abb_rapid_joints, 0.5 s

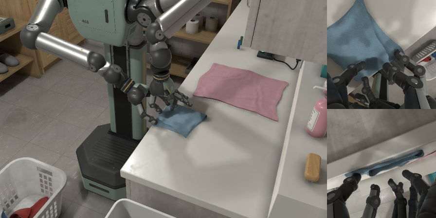R joints 82 -14 -100 82 -23 -6 14, 365 424 929, -5 84 -53, -96 11 26, 81, tips 0 -50 146, 23 103 129, 0 49 146, -23 103 129. L joints -13 124 4 125 -65 20 -95, 379 440 954, -5 5 -100, 66 -75 -7, 31, tips 0 11 145, 23 -104 128, 0 -37 147, -23 -105 127. Torso joints 679. Camera 1322 825 1759, -73 -30 -62, -40 92 3
T_ROB_R: MoveAbsJ [81.6,-14.4,-99.7,82.1,-23.1,-6.4,13.6], vmax, fine, tool0;
T_ROB_R: g_MoveTo 81.4;
T_ROB_R: Set_thumb [0.0,-50.4,145.6];
T_ROB_R: Set_index [23.0,102.7,129.1];
T_ROB_R: Set_middle [0.0,48.7,146.5];
T_ROB_R: Set_ring [-23.0,102.9,129.0];
T_ROB_L: MoveAbsJ [-13.0,124.0,3.5,125.0,-65.2,19.8,-94.8], vmax, fine, tool0;
T_ROB_L: g_MoveTo 30.6;
T_ROB_L: Set_thumb [0.0,11.0,144.7];
T_ROB_L: Set_index [23.0,-103.8,128.0];
T_ROB_L: Set_middle [0.0,-37.3,146.8];
T_ROB_L: Set_ring [-23.0,-104.5,127.4];
Set_torso [679.2];

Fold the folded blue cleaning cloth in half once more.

T_ROB_R: MoveAbsJ [81.3,-14.5,-99.8,81.8,-23.2,-6.0,13.8], vmax, fine, tool0;
T_ROB_R: g_MoveTo 83.4;
T_ROB_R: Set_thumb [0.0,-52.3,144.6];
T_ROB_R: Set_index [23.0,102.6,129.1];
T_ROB_R: Set_middle [0.0,49.1,146.5];
T_ROB_R: Set_ring [-23.0,102.0,129.5];
T_ROB_L: MoveAbsJ [-17.3,125.0,7.0,124.9,-64.1,19.5,-87.6], vmax, fine, tool0;
T_ROB_L: g_MoveTo 31.1;
T_ROB_L: Set_thumb [0.0,11.8,145.1];
T_ROB_L: Set_index [23.0,-103.1,128.4];
T_ROB_L: Set_middle [0.0,-36.8,146.9];
T_ROB_L: Set_ring [-23.0,-105.8,125.9];
